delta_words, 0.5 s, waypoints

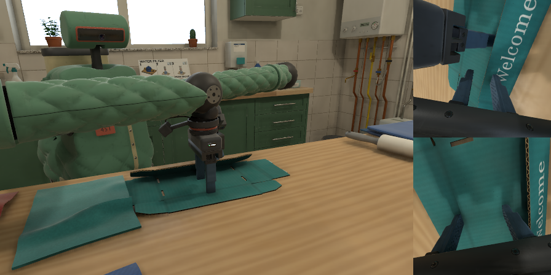R -11 280 577, 0 100 0, -32 0 95, 65. L 20 247 657, 20 78 -59, -25 63 74, 29. Base. Camera 295, -1 29 96, 100 3 0

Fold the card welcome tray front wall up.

R left 1 down 12 away 2 tipaway 0 open 1 L right 2 down 3 near 3 tipnear 1 close 1 B500500500
